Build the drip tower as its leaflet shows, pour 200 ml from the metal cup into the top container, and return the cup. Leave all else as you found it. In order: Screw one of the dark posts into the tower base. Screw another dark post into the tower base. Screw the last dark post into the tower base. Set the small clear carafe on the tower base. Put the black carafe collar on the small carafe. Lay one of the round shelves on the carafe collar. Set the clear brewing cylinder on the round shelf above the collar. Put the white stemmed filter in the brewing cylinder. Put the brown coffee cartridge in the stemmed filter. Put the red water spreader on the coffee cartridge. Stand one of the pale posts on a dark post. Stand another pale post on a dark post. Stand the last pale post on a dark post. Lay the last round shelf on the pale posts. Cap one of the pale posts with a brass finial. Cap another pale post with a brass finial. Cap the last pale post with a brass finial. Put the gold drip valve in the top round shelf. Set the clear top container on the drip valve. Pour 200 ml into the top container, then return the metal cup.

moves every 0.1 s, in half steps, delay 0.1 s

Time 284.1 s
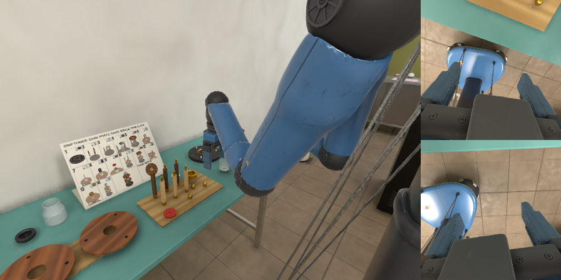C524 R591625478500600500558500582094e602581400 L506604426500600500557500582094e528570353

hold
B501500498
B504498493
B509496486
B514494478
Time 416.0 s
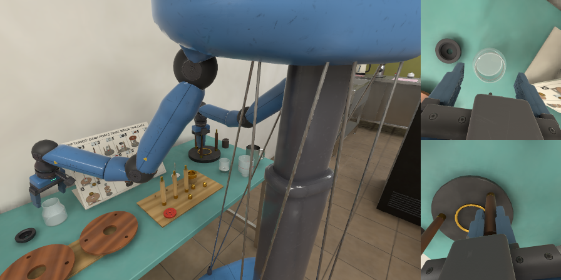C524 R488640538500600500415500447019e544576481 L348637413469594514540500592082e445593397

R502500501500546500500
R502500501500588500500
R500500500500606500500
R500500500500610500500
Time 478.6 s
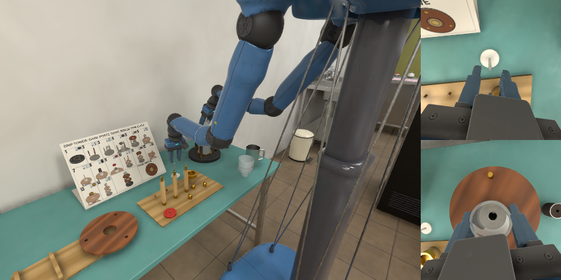C524 R492613557467590526562500578057e575566494 L455641495491598515586500551032e509574424

R500514500
R499514502
R500512500
R500510500
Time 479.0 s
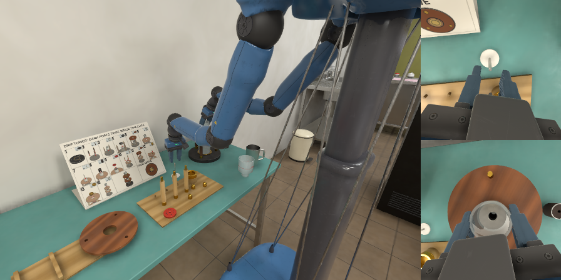C524 R491616557467591526562500578057e575566494 L455641495491598515586500551032e509574424

R500508500
R501504498
hold
hold
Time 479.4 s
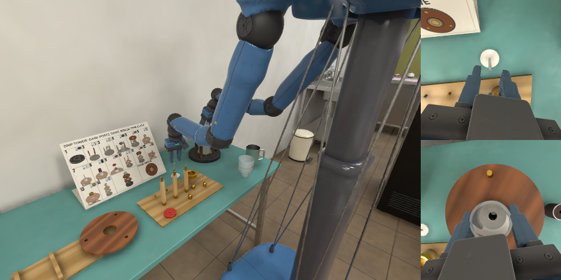C524 R491617557467590526562500578057e575566494 L455641495491598515586500551032e509574424

hold
L500514500
R500500500 L499528502
R500506500 L498534504
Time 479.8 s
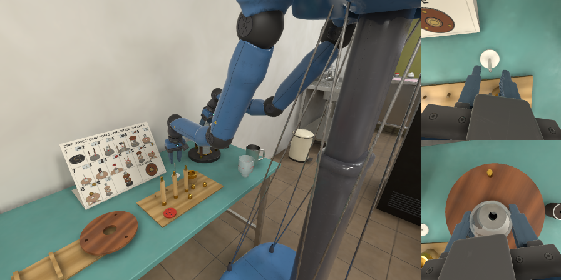C524 R491617557467590526562500578057e575566494 L455644495491598515586500551032e509574424

R500510500 L498532506
R500510500 L498526506
R500508500 L498518504
L500510500
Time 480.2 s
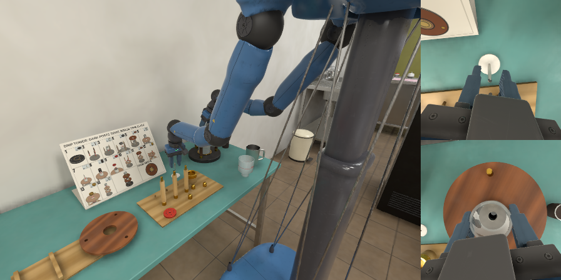C524 R491619557467590526562500578057e575566494 L454650496491598515586500551032e507573426

hold
hold
R502502501501500498518 L500498500500500500468
hold
hold
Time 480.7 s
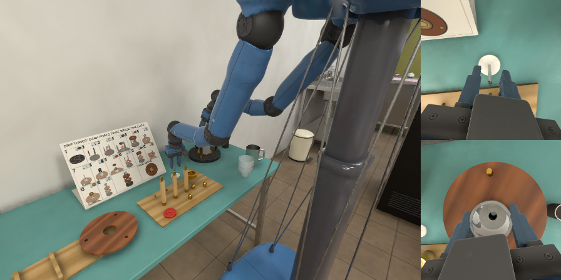C524 R491619557467591527562500578057e575566494 L454650496491598515586500551030e507573426

hold
R500500500
hold
R501494498 L500496500
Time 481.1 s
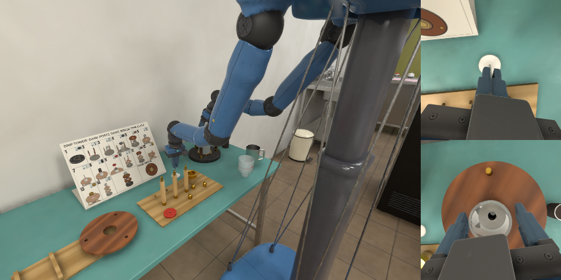C524 R491620557467591527562500578075e575566494 L454650496491598515586500551004e507573426

R508478492 L502480501
R516460487 L505462504500502500500
R523446486 L513446521500504500500
R532444490499502502500 L521434537500504500500
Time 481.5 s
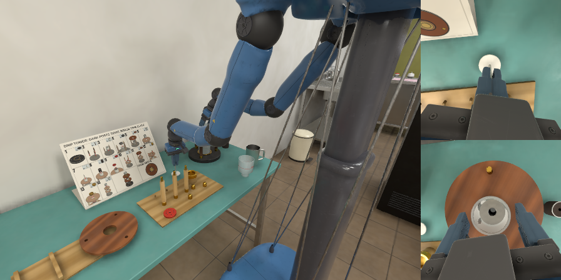C524 R494614555467591527562499578075e577568492 L455645497492598515587500550004e508573426

R555458503499506502500 L531428552500506500500
R576474521502508501500 L536428558498506499500
R583500534502508501500 L537428563498506499500
R581524544501508503500 L538426561500506500500
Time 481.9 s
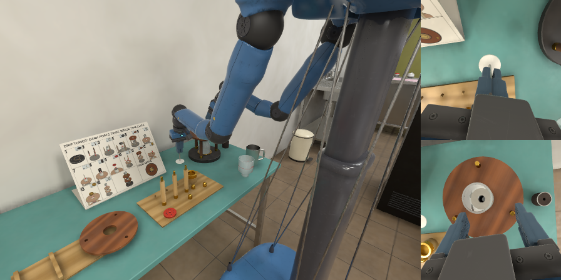C524 R507606557467590529566500575075e586572490 L462629509492599515589500546004e509571433

R579542550501508503500 L536424558500508500500
R578552552502508501500 L534422555500508500500
R571560553502508501500 L531418550501508498500
R562568554502506501500 L532416548501508498500
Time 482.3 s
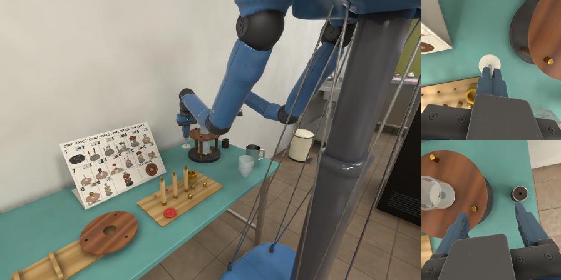C524 R524616569468589531570500571075e594575490 L470612521493599515591500541004e509566442

R545576553502506501500 L534420553500508500500
R529580551502506501500 L538430559500508500500
R511574541502504501500 L546446567500508500500
R496564531502504501500 L551458575500508500500
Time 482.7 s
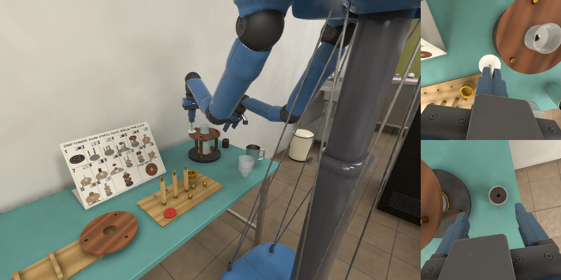C524 R533633580468589533573500568075e595573495 L478596534494598516593500535004e509558454

R488548523 L552472578500508500500
R489534515 L549486574501508498500
R493518506 L541500563503506499500
L532510548502506501500
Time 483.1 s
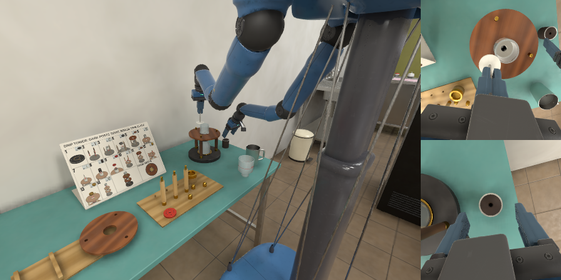C524 R531643585469589534574500567075e592570500 L488591551495599516595500530004e512546466

L522518531
L511522515502504501500
L504516506
hold
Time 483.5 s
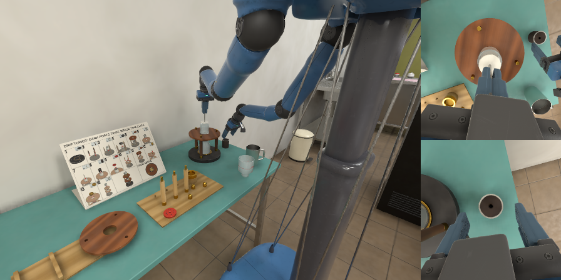C524 R531643585469588534574500567075e592570500 L493595557495598517596500527004e514543469

hold
hold
L499506497
L496512498
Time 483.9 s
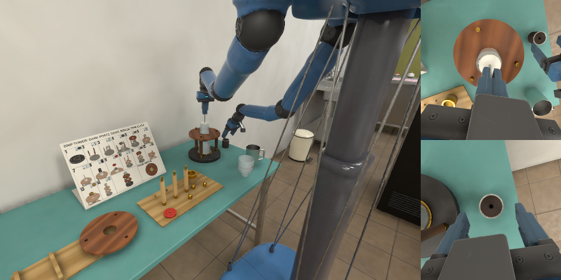C524 R531643585469588534574500567075e592570500 L493596557495598517596500527004e514543469

L496514498
L498512499
L500512500
L500508500
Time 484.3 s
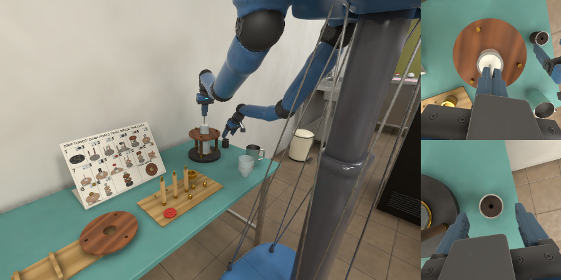C524 R531643585469588534574500567075e592570500 L492599557495598517596500527004e513543469

hold
L501500498
hold
hold
L500510500
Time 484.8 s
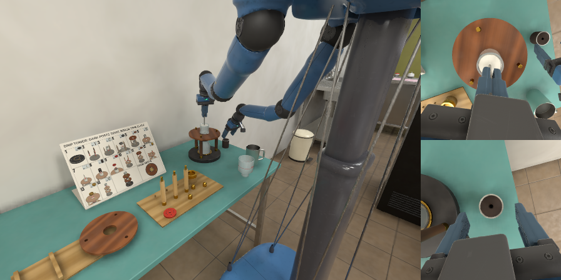C524 R531643585469588534574500567075e592570500 L492599557495598517596500527004e513543469

R500502500 L500522500
R496512505 L500528500
R492524510 L500530500
R488530512 L500530500
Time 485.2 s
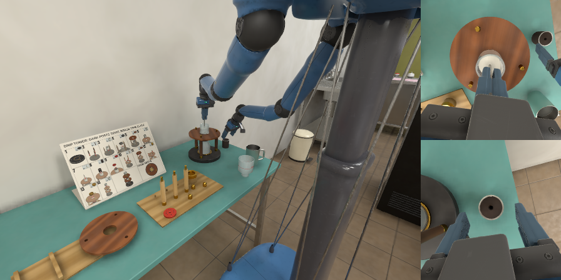C524 R530646586468588535574500567075e590569502 L492605557495598517596500527004e513542469

R488532512 L500526500
R490526509 L501520498
R493516506 L500514500
R498506504
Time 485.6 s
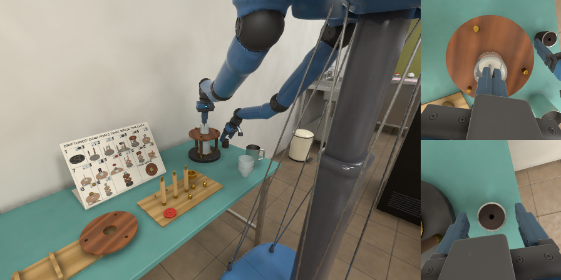C524 R528652588469588534574500567075e586564508 L492610557495598517596500527004e513542470

L501502498
R500500500
R500500500500500500460 L501502498498500499518
R500500500500500500460
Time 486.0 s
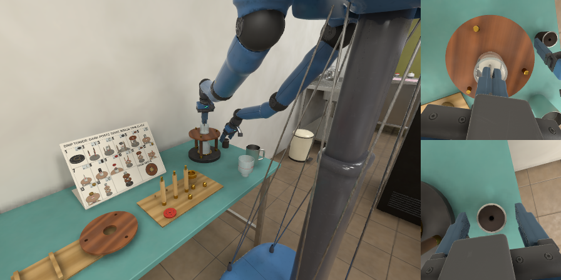C524 R528652588468588534574500567075e585564508 L492610557495598517596500527004e513542470

R500500500500500500460
R500498500500500500460
R500498500500500500460 L500502500
R501500498500500500490
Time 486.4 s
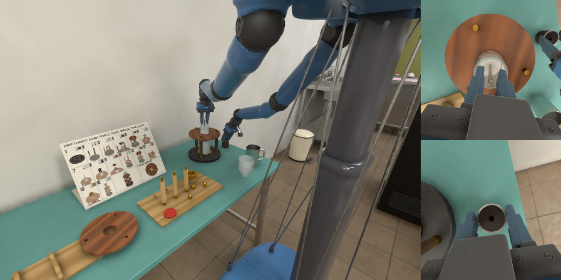C524 R528652588468588534574500567047e585564508 L492611557495599516596500527022e513541470

R500496500500500500490 L500494500
R500478500500500500490 L502476496
R500456500 L502460490
R500434496502498501500 L499456480
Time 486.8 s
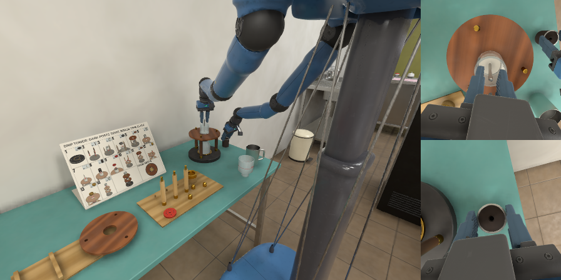C524 R528647588469589534574500567047e587566506 L492606556495599517596500527022e513544468

R496418494 L494464467502500501540
R492408492501496503500 L482478439502498501540
R487402490501496503500 L469492412500498500540
R481400483502496501500 L463500400500500500540
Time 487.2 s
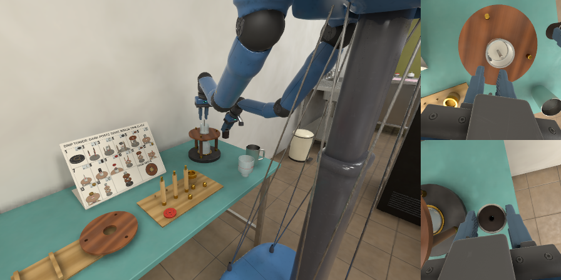C524 R526628587466587535572500569047e590570500 L489600543495598518596500527022e513556457

R473404476502494501500 L462504398500500500540
R464412468500494500500 L462506398500498500540
R456418460500496500500 L461508400500498500530
R446424454500494500500 L461510401
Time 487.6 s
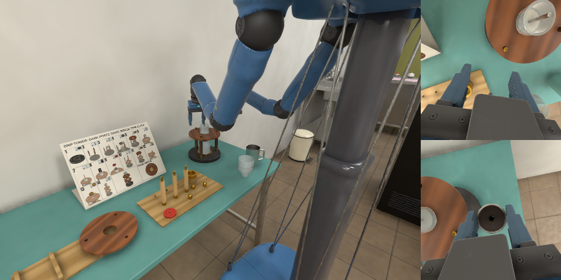C524 R519608580465587534570499572047e588570498 L480601521495598519596500528062e513568440

R441430450500494500500 L459512401
R439430453500494500500 L456514402
R441432454498494499500 L455516404
R441440454498494499500 L457518404498498499500
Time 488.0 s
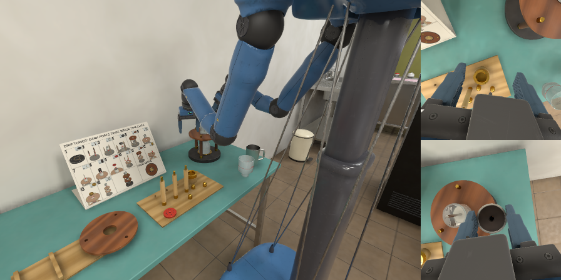C524 R506592569464587533566500575047e581568497 L471604500495598519596500528078e513575425

R441454454498494499500 L457520404
R445474456498494499500 L460520403
R453494461498496499500 L462522404
R467506471498496499500 L467522402
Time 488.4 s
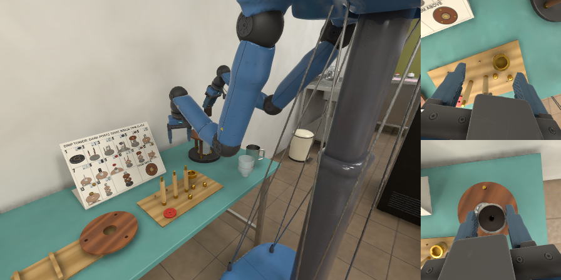C524 R494586560464588530563500577047e574565496 L462609478495598518596499529078e516579412

R482512482 L472522400
R492510492 L479522400497498501500
R499504497 L486522399
L493522396
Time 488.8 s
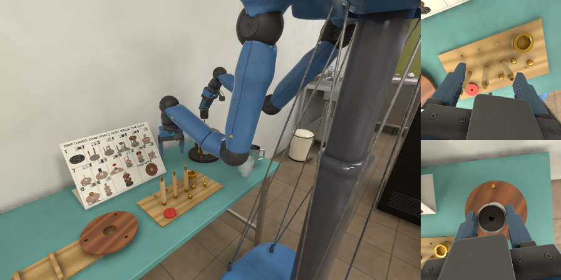C524 R491588557463588529562500578047e573565495 L458614456495598518596500529078e523581402

L500524396498498499500
L505532400
L507544405496500500500
L509560415496500500500
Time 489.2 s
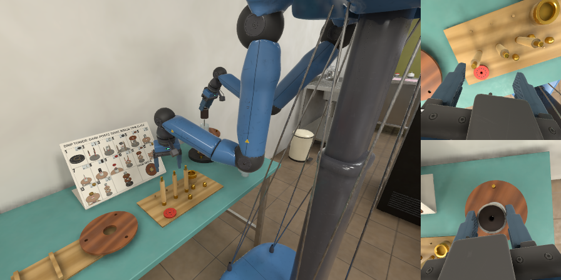C524 R491588557463588529562500578047e573565495 L458621434495598517595499530078e534581396

L510574428496498500500
L506586448
L502592468
L500586485496500498500
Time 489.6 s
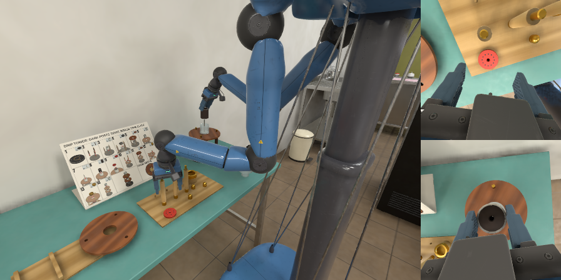C524 R492588557463588529562500578047e573565495 L460639422495599515595500531078e540580395

L500572496
L499556502497498501500
L499540502
L499520502
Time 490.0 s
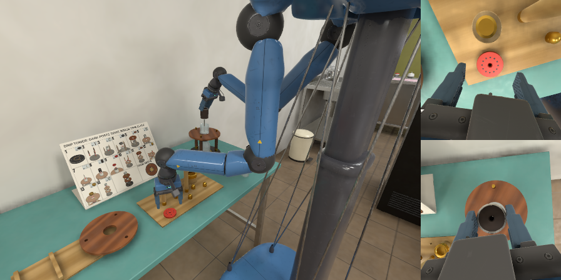C524 R491588557463588529562500578047e573565495 L460652422496599513595500532078e539581395

hold
hold
R500508500
R498516499
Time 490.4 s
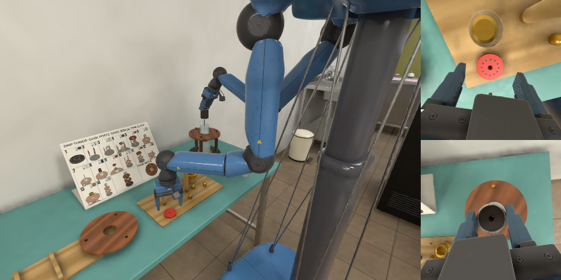C524 R491589557463588529562500578047e573565495 L460653422496599513595500532078e539581395

R500516500
R500512500
R500510500
R500508500
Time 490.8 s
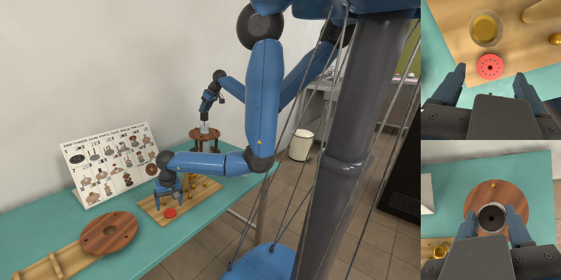C524 R491592557463588529562500578047e574565495 L460653422496599513595500532078e539581395

R500504500
hold
hold
R501510498
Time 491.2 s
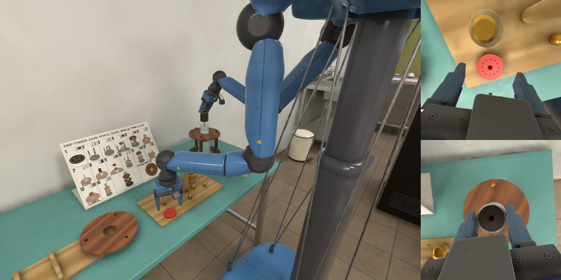C524 R491593557463588529562500578047e574565494 L460653422496599513595500532078e539581395

R501520498
R500524500
R500522500
R502518501
